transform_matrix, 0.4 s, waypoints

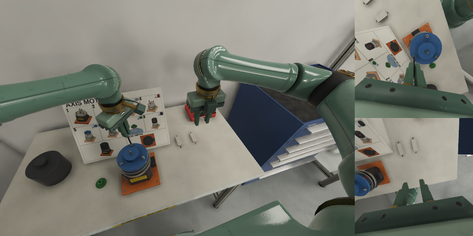R 416 -214 263, 0 0 -100, -3 -100 0, 30. L 468 56 237, 1 0 -100, -71 70 -1, 4. Base. Camera 120 -25 629, 66 -21 -72, -31 -95 0
right matrix: 0.999 -0.032 -0.004 0.416 -0.032 -0.999 -0.003 -0.214 -0.004 0.003 -1.000 0.263; gripper: 0.030
left matrix: -0.700 -0.714 0.008 0.468 -0.714 0.700 -0.004 0.056 -0.002 -0.008 -1.000 0.237; gripper: 0.004
base: 0.000 0.000 0.000

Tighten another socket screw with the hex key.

left matrix: 0.136 -0.991 0.003 0.468 -0.991 -0.136 -0.002 0.057 0.003 -0.003 -1.000 0.237; gripper: 0.000
